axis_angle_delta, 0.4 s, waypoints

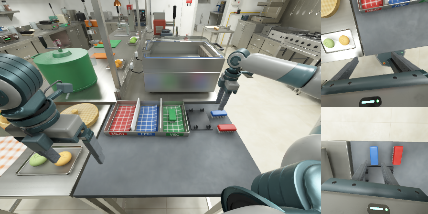R 474 -566 94, 0 1 -100, -85 53 1, 52. L 395 111 188, 1 0 -100, -44 -90 0, 128. Base. Camera 131 -38 546, 68 -32 -66, -42 -91 0

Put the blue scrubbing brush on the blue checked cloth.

right position: -0.5 -1.9 -4.2; rotation: -0.04 0.00 1.00 11.4
left position: 0.0 0.0 0.0
base: 0.0 0.0 0.0
